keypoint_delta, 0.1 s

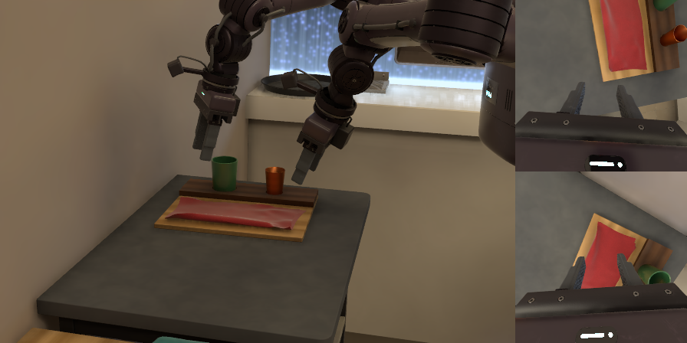R -96 390 1354, -23 97 2, -30 -9 95, 50. L 93 389 1236, -29 91 29, 44 -14 89, 50. Base. Camera 543, 1 30 95, 100 -2 0

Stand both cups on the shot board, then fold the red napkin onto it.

done
